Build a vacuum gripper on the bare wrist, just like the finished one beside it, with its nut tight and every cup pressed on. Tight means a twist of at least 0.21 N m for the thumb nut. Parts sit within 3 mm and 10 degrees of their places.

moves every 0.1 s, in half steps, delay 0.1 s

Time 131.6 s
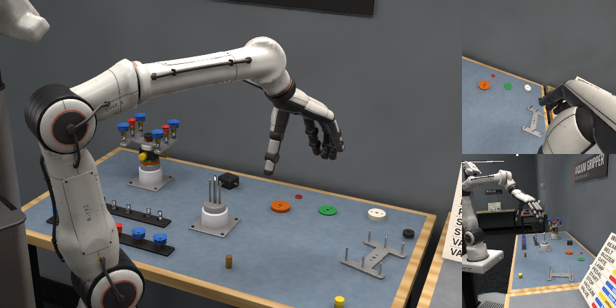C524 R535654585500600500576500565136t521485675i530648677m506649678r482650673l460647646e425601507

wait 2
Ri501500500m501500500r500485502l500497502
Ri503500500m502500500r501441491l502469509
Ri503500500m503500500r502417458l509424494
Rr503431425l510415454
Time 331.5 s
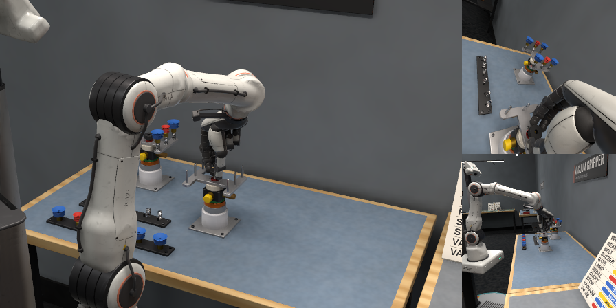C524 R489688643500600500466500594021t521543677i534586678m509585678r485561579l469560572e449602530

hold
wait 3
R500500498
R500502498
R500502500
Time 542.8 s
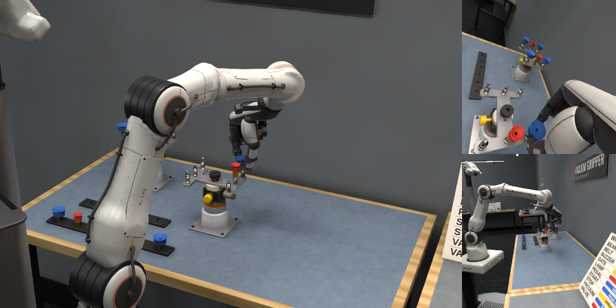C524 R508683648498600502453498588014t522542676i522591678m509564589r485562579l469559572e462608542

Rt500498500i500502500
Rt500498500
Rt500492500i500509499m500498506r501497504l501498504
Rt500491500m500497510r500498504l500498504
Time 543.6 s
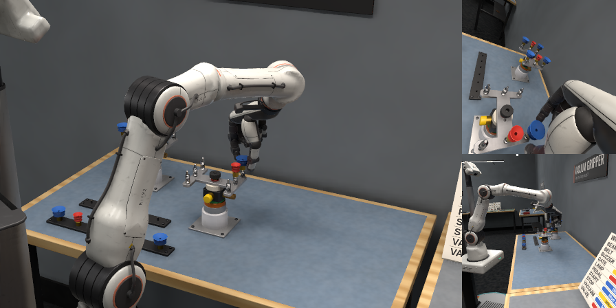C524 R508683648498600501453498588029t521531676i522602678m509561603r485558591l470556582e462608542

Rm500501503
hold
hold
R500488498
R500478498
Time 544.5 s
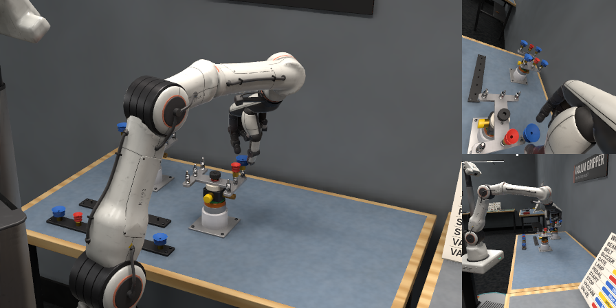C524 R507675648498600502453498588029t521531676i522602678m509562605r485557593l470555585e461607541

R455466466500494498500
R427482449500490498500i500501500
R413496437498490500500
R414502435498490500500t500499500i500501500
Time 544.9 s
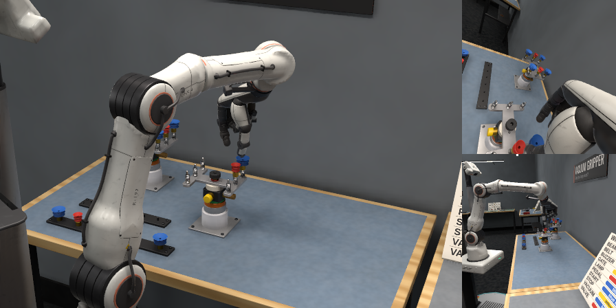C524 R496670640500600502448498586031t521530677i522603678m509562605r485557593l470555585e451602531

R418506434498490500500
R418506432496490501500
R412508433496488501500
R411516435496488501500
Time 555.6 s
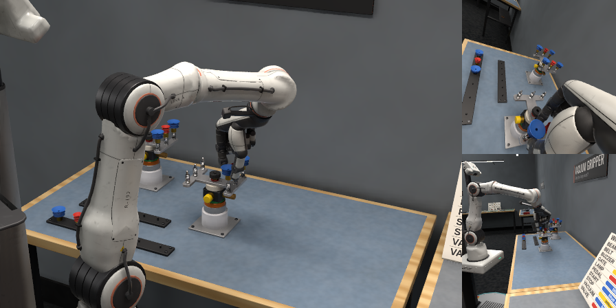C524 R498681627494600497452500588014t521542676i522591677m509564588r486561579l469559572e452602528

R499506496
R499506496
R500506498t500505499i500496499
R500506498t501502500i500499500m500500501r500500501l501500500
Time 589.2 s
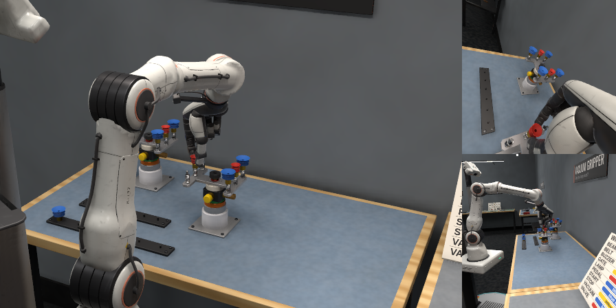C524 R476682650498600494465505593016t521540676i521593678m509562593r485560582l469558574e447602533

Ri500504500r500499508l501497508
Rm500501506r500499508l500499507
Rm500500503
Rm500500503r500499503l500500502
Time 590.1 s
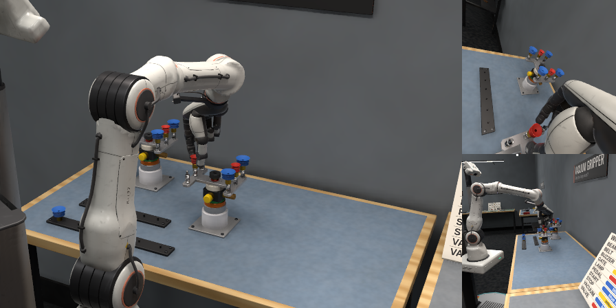C524 R476682649498600494465505593022t521536676i521597678m509562605r485557593l470556584e447602533

R502466498
R500460498t501499500r500500501
R489458496
R470460489t501498500i500502500
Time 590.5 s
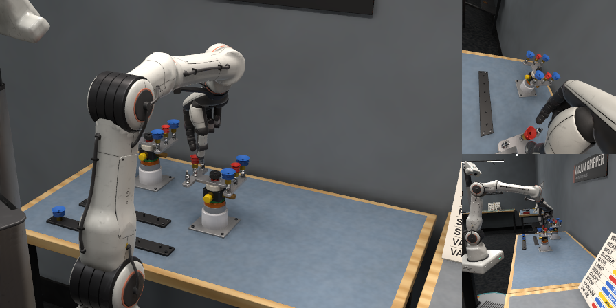C524 R475674649498600494465505594023t521536676i521597678m509562605r485557594l470556584e447602531

R441474479502500500500
R415490469504500499500t500497500i500503500
R400502464504500499500
R396504465504500499500t500497500i500502500
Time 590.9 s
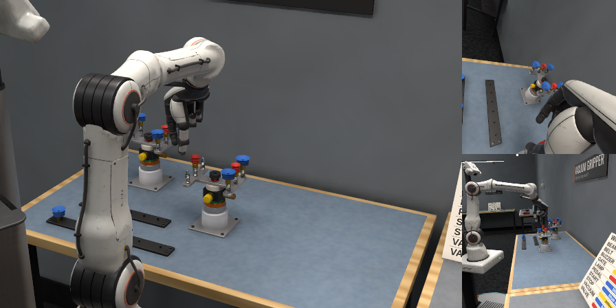C524 R458671644499600496465504594027t521533676i522600678m509562605r485557594l470556584e440600520

R398500468504500499500
R399498470t500497500i500503500
R401502470502500502500
R403510469504500501500
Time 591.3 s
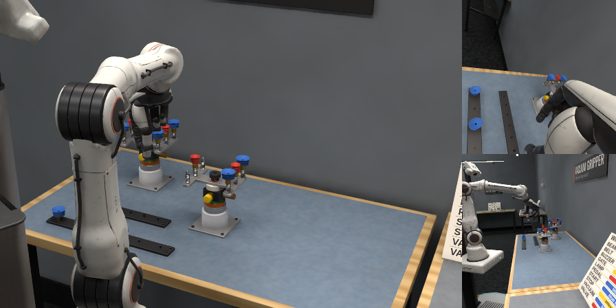C524 R436672638500600498466502594031t521530676i522603678m509562605r485557594l470556584e437600508

R409534470
R420560472
R439582479
R457592486
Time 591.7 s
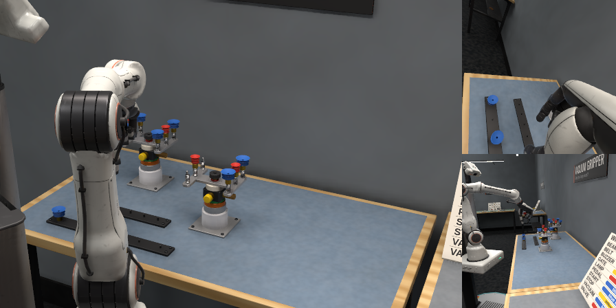C524 R418684633501600499466501594032t521530676i522604678m509562605r485557594l470556584e439601503

R466596490
R468592490
R478578490
R492560489502500502500
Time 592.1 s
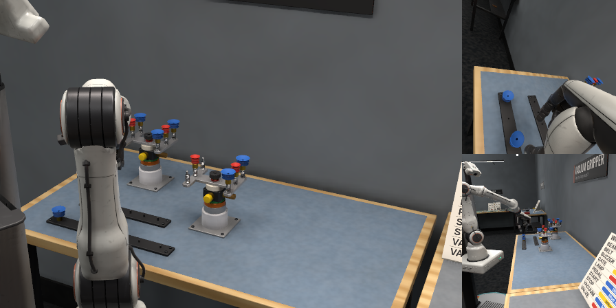C524 R411703631501600499465501594032t521530676i522604678m509562605r485557594l470556584e439600507

R499552492
R499546496
R500538498
R502526498
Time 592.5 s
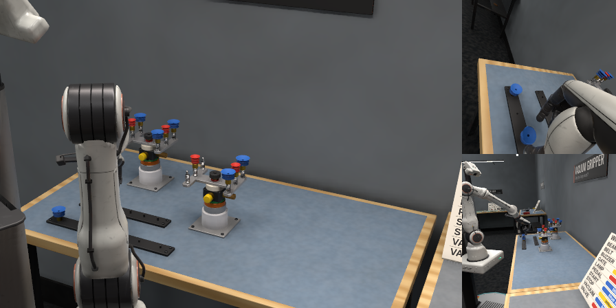C524 R410714630500600499465501594032t521530676i522604678m509562605r485557594l470556584e439600511

R502512500
R502504500
hold
hold
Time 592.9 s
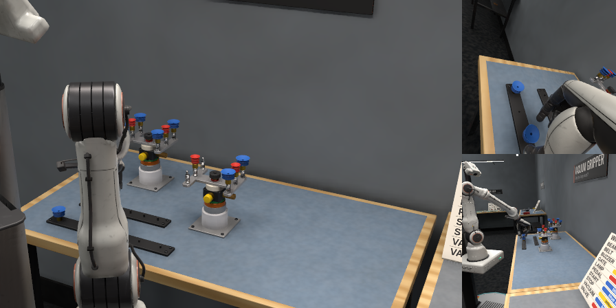C524 R410715630500600500465500594032t521530676i522604678m509562605r485557594l470556584e439600512

R502502498
R502506500
R502512500
R502516500
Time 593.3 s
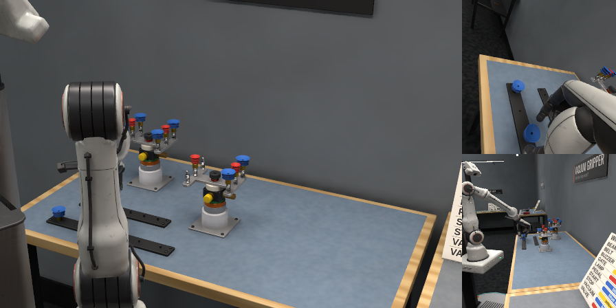C524 R410717630500600500465500594032t521530676i522604678m509562605r485557594l470556584e438600513

R504518497
R502516498
R500514500
R500510500
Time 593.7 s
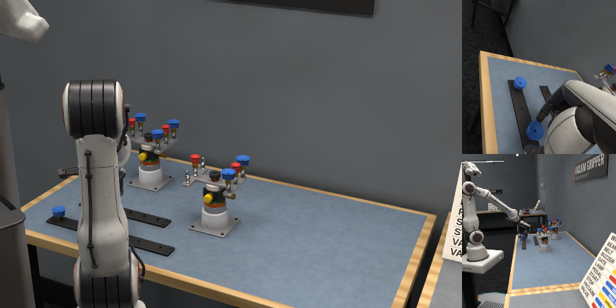C524 R410721631500600500465500594032t521530676i522604678m509562605r485557594l470556584e438600516

hold
hold
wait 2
Rt500503500i500498500
Rt500508500i500493500
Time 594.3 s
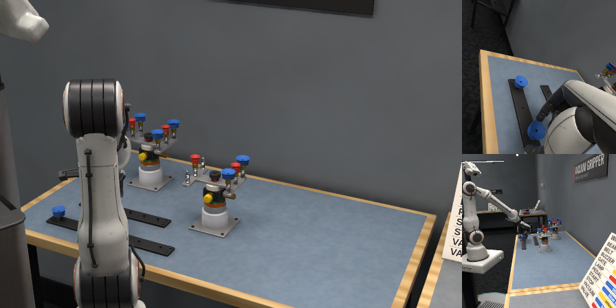C524 R410722630500600500465500594031t521530676i522603678m509562605r485557594l470556584e438600516

Rt500511500i500489500
Rt500510500i500489500
Rt500499500i499500500
Rt500503499i500496499m500500499r500500498l500500499
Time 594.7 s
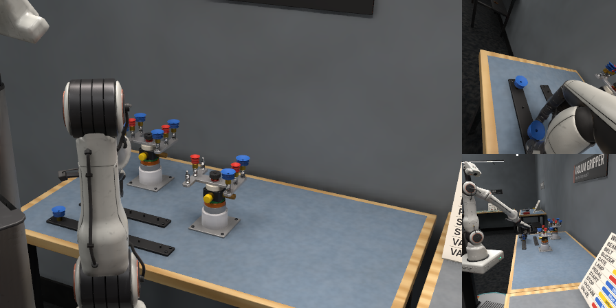C524 R410722631500600500465500594017t521540676i522594678m509562605r485557594l470556584e438600516

Rt501508498i501491498m500499495r500500496l500500496
Rt501513497i502487497r500500496l501501496
Rm500500495r500500496l501501496
Rt501512497i501489497m500500495r500500496l501501496
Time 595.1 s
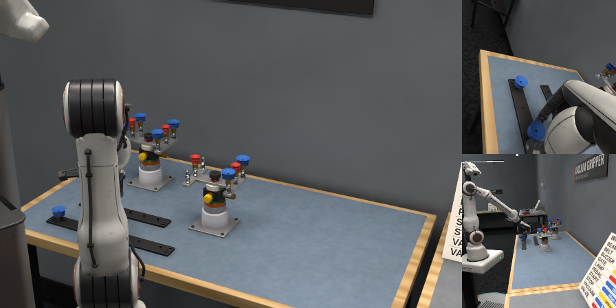C524 R410722631500600500465500594014t521541676i522592678m509562600r485557589l471556580e438600516

Rr500501496
Rm500500496r500501496l500501497
Rt501511498m500500496r500501496l500501497
hold
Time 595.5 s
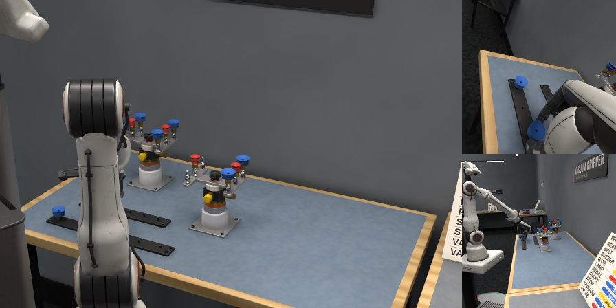C524 R410722631500600500465500594014t522541676i522592677m510562594r486558584l470558576e438600516

Rm500500496r500501496l500501497
hold
Rm500501497r500502497l499501498
R500498500
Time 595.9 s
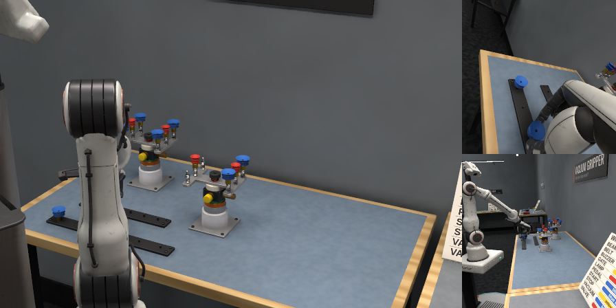C524 R410722630500600500465500594014t522541676i522592677m510562591r486559581l470559573e438600516

R500492498
R500486498
R502480498
R504476497
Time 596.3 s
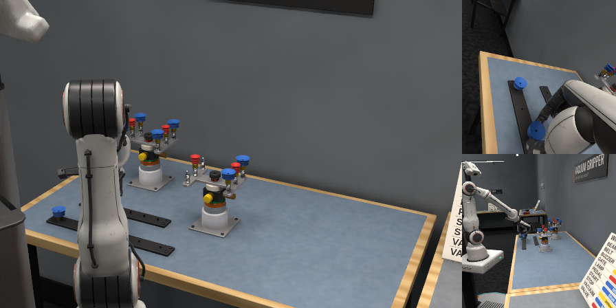C524 R410720630500600500465500594015t522541676i521592677m510563589r486560580l469559572e438600515

R504474497
R504468499
R509452502
R517432505
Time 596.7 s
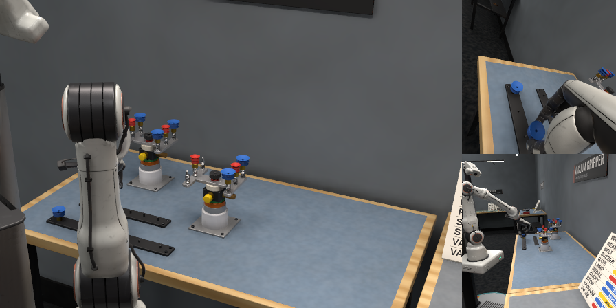C524 R411712631500600500465500594015t522541676i521592677m510563589r486560580l469559572e439600510

R526416507
R532408506
R531404502
R532402498
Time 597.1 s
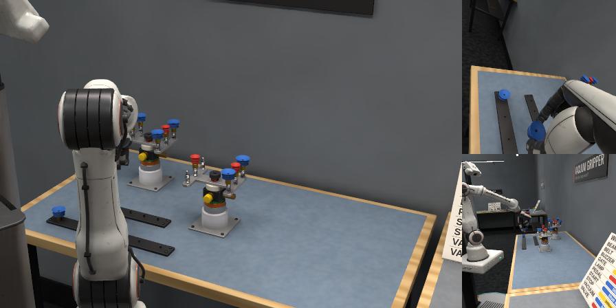C524 R417693632500600501465499594015t522541676i521592677m510563589r486560580l469559572e439601503

R538404499
R547412503
R569436511498496500500
R588464514496492501500
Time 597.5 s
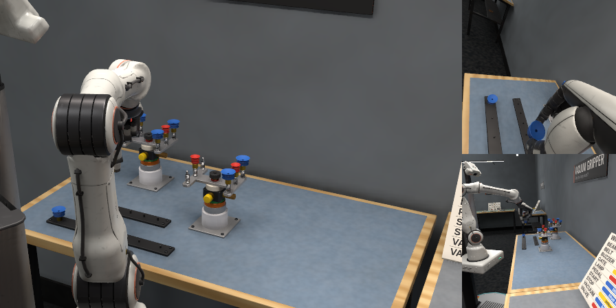C524 R427675633500600501464499593015t522541676i521592677m510563589r486560580l469559572e437601501

R601486516496490501500
R603498515496490499500
R604502513496492499500
R604500511498492500500
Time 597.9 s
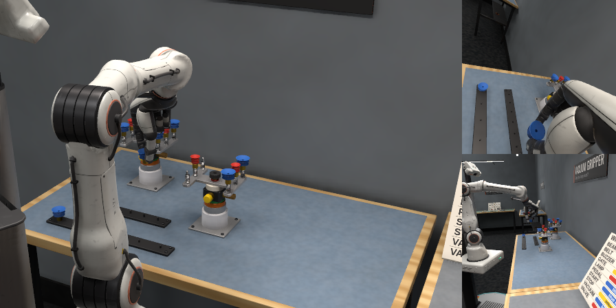C524 R449673636499600498458501591015t522541676i521592677m510563589r486560580l469559572e437600511

R606498513498492500500
R602502513498492498500
R569514509498494498500
R533524502
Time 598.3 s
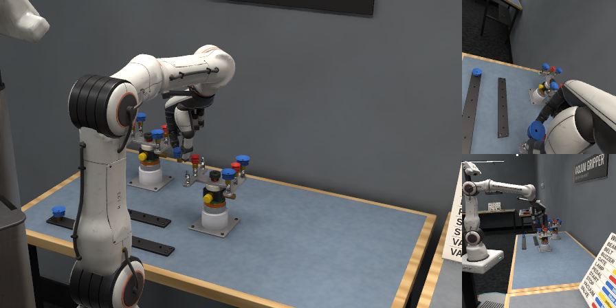C524 R469674639498600497452501588014t522541676i521591677m510563589r486560580l469559572e443600523

R508522499
R500516498
hold
hold
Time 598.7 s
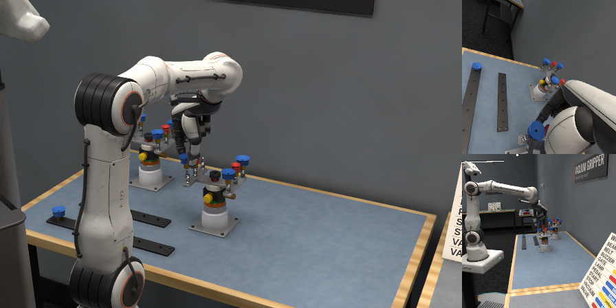C524 R470678639499600497452502588014t522541676i521591677m510563589r486560580l469559572e443600524

R500498498
hold
hold
R500502498
R502504498
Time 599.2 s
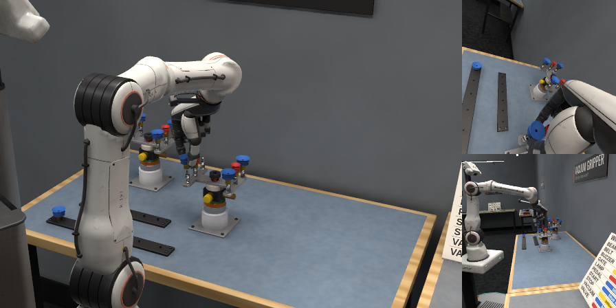C524 R470678639499600497453502588014t522541676i521591677m510563589r486560580l469559572e443600524

R502506498
R502504498
R502502498t500512497m500501500r500501499
hold
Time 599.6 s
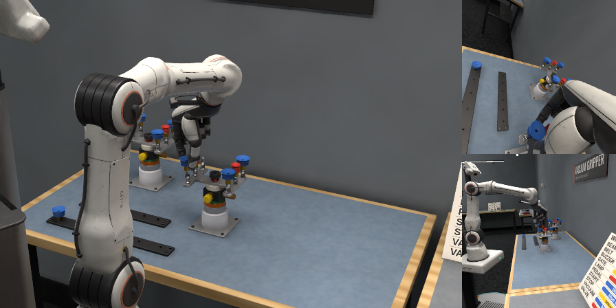C524 R470679639499600497453502588015t521541676i521592677m510563589r486561579l469559572e443600524

hold
hold
R499498496
R499498494
hold
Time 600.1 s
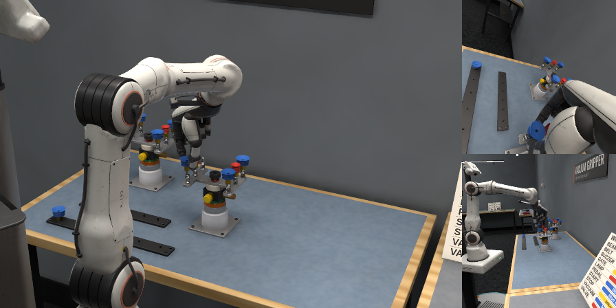C524 R470680639499600497453502588015t521542676i521592677m510564589r486561579l469559572e443600524

hold
hold
R500500498
R499502496
R501504496
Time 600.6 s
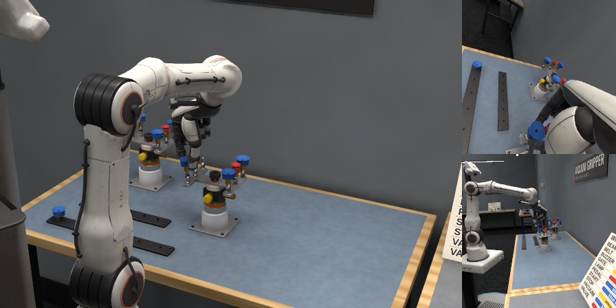C524 R470680638499600497452502588013t521543676i522590677m510564589r486561579l469559572e443600523

R502504498
R502506498
R502508498
R502508498
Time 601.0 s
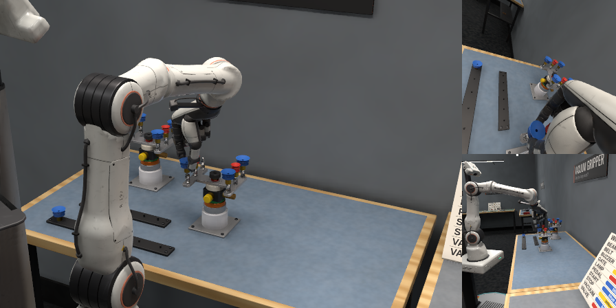C524 R470681639499600497452502588012t521543676i522590677m510564589r486561579l469559572e443600524

R502506498
R501506496
R501504496
R499504496
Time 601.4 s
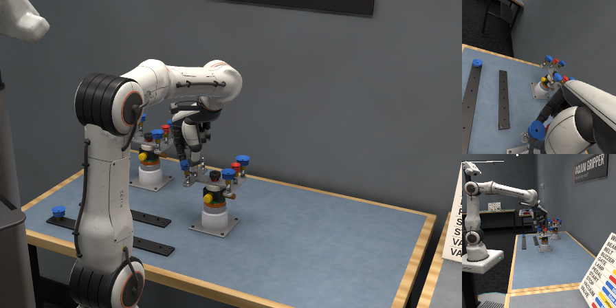C524 R470683638499600497452502588012t521544675i522591677m510564589r486561579l469559572e443600524

R499506496
hold
R499504496t502510498i502489498
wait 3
R499502496t502508498i501490497
R499498496t502505499i501493498
R499496496t502503500i501495499
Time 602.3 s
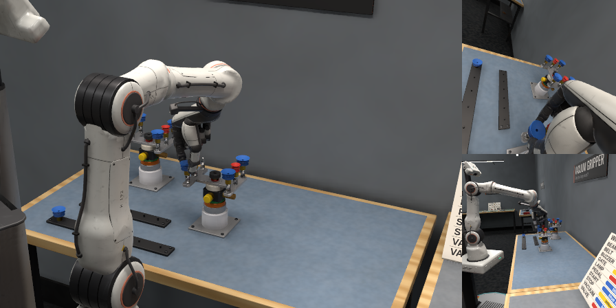C524 R470683638499600497453502588012t521544676i522591678m510564589r486561579l469559572e443600524

R499494496t501502499i500496499r500500501
Rt501501500i500497500m499500502r500499502l501500502
Rm499499503r500499503l501499503
Rt501501500i500497499m500499504r500499504l501499503
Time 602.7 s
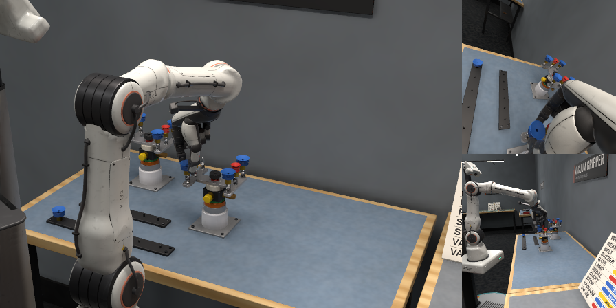C524 R470682638499600497452502588014t521543676i521592678m509563591r486560581l470559574e443600524

Rt501500500i501497499m500499504r500499504l500499503
Ri501498500r500499502
Ri500499500m500500499r500500499l500500499
Rt499500500i499500500r500501497
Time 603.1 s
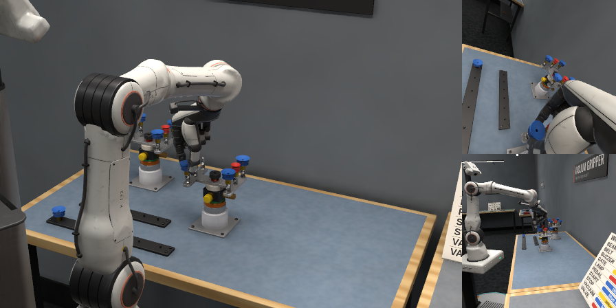C524 R470682638499600497453502588014t521542676i522593678m509562594r486559584l470558576e443600524

Rt500499500i500501500m500501498
Rt500498500i500502500
Rt500497500i500503500
Rt500494500i500505500m500499502r500499502l500500501
Rt500491500i500507500m500500503r500498506l499500504
